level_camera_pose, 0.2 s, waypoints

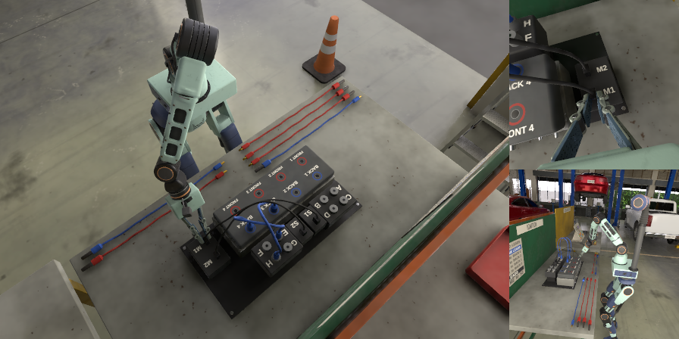R -181 1069 363, 27 87 -42, -80 -5 -60, 14. Base. Camera 1161, -1 87 50, 100 1 0
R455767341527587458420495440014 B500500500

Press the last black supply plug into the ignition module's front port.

R455770341526587459420495440007
